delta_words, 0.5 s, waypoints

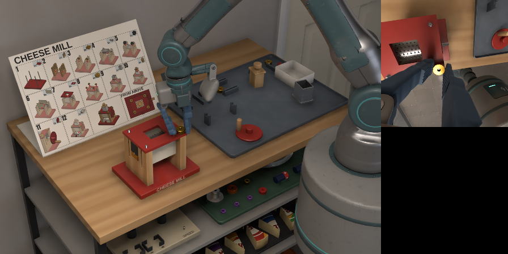R -8 1011 1380, 10 99 2, 97 -10 21, 24. Base. Camera 1165, 0 59 81, 100 -1 0

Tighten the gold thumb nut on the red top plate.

R near 3 cw 17 close 24 B500500500
